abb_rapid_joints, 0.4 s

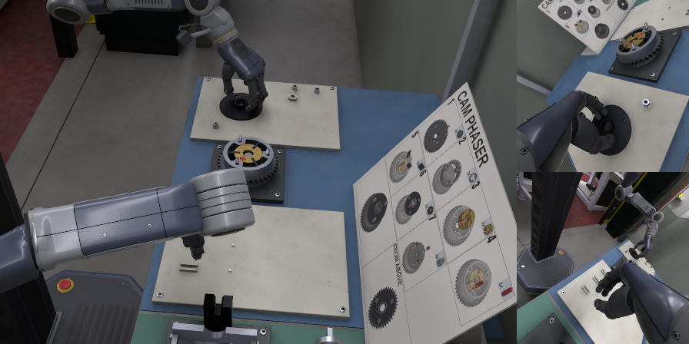R joints 67 68 -92 90 105 -87 -89, 387 -237 114, 1 0 -100, -34 94 0, 10, tips 15 35 125, 23 59 125, 6 60 125, -10 40 66, -21 39 60. L joints 100 33 -101 103 48 -61 -28, 420 261 20, 0 0 -100, -87 49 0, 36, tips 15 -21 124, 24 -72 125, 6 -72 125, -10 -40 66, -21 -39 60. Torso joints 705. Base. Camera 487 -793 802, -1 73 -69, 100 6 4
T_ROB_R: MoveAbsJ [67.4,67.6,-91.6,89.8,104.6,-86.6,-88.7], vmax, fine, tool0;
T_ROB_R: g_MoveTo 9.9;
T_ROB_R: Set_thumb [14.8,34.6,124.7];
T_ROB_R: Set_index [23.4,59.3,125.4];
T_ROB_R: Set_middle [6.3,59.8,125.5];
T_ROB_R: Set_ring [-9.5,40.1,65.8];
T_ROB_R: Set_little [-21.0,38.8,59.8];
T_ROB_L: MoveAbsJ [100.3,32.7,-100.8,102.5,48.4,-61.1,-27.7], vmax, fine, tool0;
T_ROB_L: g_MoveTo 36.4;
T_ROB_L: Set_thumb [15.2,-20.7,124.5];
T_ROB_L: Set_index [23.5,-72.0,125.4];
T_ROB_L: Set_middle [6.0,-72.3,125.1];
T_ROB_L: Set_ring [-9.7,-40.2,66.1];
T_ROB_L: Set_little [-21.1,-39.4,59.8];
Set_torso [705.3];
Set_base [0.0,0.0,0.0];

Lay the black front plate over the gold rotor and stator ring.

T_ROB_R: MoveAbsJ [67.3,67.6,-91.6,89.8,104.6,-86.6,-88.7], vmax, fine, tool0;
T_ROB_R: g_MoveTo 10.5;
T_ROB_R: Set_thumb [15.0,35.3,124.7];
T_ROB_R: Set_middle [6.4,59.7,125.5];
T_ROB_R: Set_ring [-9.6,40.2,65.3];
T_ROB_R: Set_little [-20.8,38.7,59.9];
T_ROB_L: MoveAbsJ [100.3,32.7,-100.8,102.4,48.5,-60.9,-27.8], vmax, fine, tool0;
T_ROB_L: g_MoveTo 12.5;
T_ROB_L: Set_thumb [15.2,-26.7,124.6];
T_ROB_L: Set_index [23.5,-63.6,125.5];
T_ROB_L: Set_middle [5.9,-63.9,125.1];
T_ROB_L: Set_little [-20.8,-39.5,60.0];
Set_base [0.0,0.2,0.0];
